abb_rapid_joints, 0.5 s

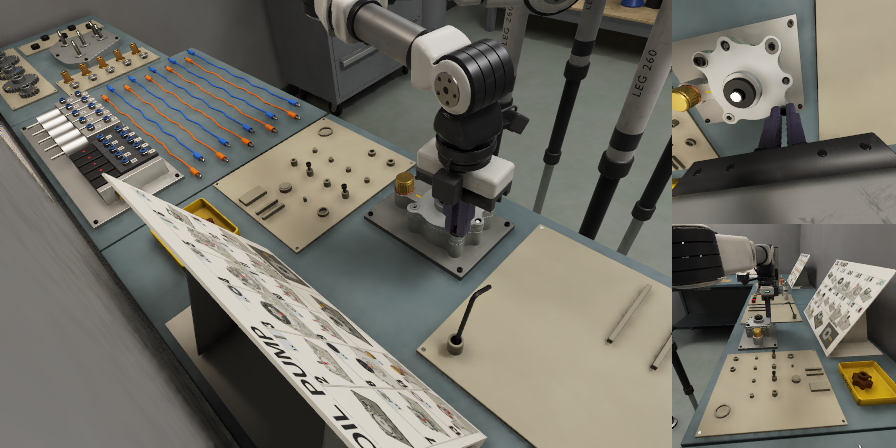R joints 31 96 -89 120 -84 88 -105, 601 208 67, -1 0 -100, -26 97 0, 9. Torso joints 569. Base. Camera 923 521 527, -28 -65 -71, -85 51 -13
MoveAbsJ [30.6,95.7,-89.0,120.4,-84.3,88.0,-105.2], vmax, fine, tool0;
g_MoveTo 8.6;
Set_torso [568.8];
Set_base [0.0,0.0,0.0];

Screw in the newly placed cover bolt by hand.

MoveAbsJ [30.7,97.9,-90.6,120.5,-83.3,85.5,-44.2], vmax, fine, tool0;
g_MoveTo 6.6;
Set_torso [570.8];
